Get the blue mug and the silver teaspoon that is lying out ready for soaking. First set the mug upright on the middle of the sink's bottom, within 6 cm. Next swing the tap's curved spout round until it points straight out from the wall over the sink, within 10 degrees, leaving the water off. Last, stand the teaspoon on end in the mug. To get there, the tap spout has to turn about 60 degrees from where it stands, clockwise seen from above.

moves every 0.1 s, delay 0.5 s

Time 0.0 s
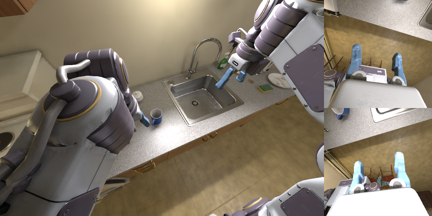C556 R557564320499600499592501540072e559528253 L480571282500600500592500539072e470531216

hold
B504497500
B513491500
B526482500
B538474500
B547468500
B550465500
B549466500
B543470500
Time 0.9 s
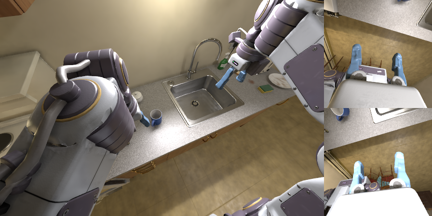C556 R557564321499600499592501540072e559528253 L480571284500600500592500539072e470531216

B533477500
B521486500
hold
hold
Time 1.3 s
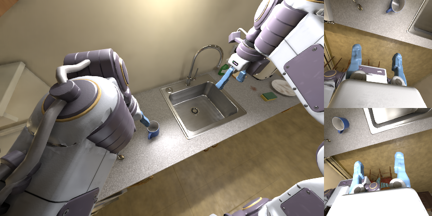C556 R559566321499600499592501539072e559530251 L481574284500600500592500539072e471534215

hold
hold
hold
hold
